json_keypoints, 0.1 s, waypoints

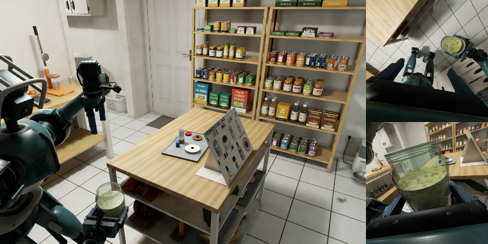R 400 -148 146, 13 98 -12, 99 -13 -2, 104. L 353 0 430, 0 0 -100, 0 -100 0, 110. Base. Camera 649 -882 840, 3 91 -42, 100 -3 -1
{"right": {"points": [384.4, -265.7, 160.3, 338.6, -139.4, 147.0, 461.0, -155.8, 144.2]}, "left": {"points": [352.7, 0.1, 550.3, 352.5, -64.9, 430.3, 352.6, 65.1, 430.4]}, "base": [0.0, 0.0, 0.000]}

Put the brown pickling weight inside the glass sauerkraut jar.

{"right": {"points": [383.3, -265.4, 163.5, 343.0, -139.6, 149.5, 455.6, -155.2, 147.2]}, "left": {"points": [352.3, 1.3, 550.8, 352.2, -63.8, 430.9, 352.3, 66.2, 430.8]}, "base": [-21.9, 36.7, -0.050]}
